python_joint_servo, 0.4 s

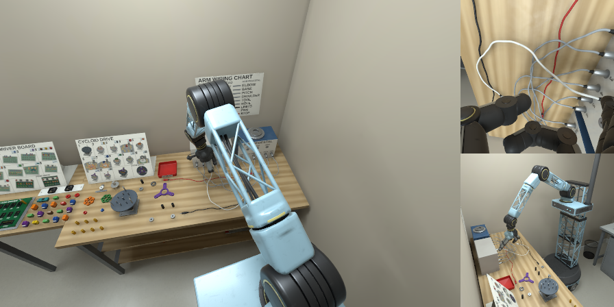R joints -10 60 -3 83 -14 45 23, 788 42 164, -10 -23 -97, 99 -8 -8, 108, tips 0 -21 157, 30 122 159, 0 111 168, -30 -25 119. Torso joints 721. Base. Camera 17 179 1075, 67 -22 -71, -31 -95 0
arm.servo_j([-0.174, 1.043, -0.055, 1.457, -0.238, 0.793, 0.397])
arm.gripper.move(0.108)
arm.move_thumb(0.000, -0.021, 0.157)
arm.move_index(0.030, 0.122, 0.159)
arm.move_middle(0.000, 0.111, 0.168)
arm.move_ring(-0.030, -0.025, 0.119)
torso.move(0.721)
base.move(0.000, 0.000, 0.000)

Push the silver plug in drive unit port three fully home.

arm.servo_j([-0.242, 1.074, -0.091, 1.405, -0.260, 0.855, 0.449])
arm.gripper.move(0.109)
arm.move_thumb(0.000, -0.021, 0.158)
arm.move_middle(0.000, 0.111, 0.167)
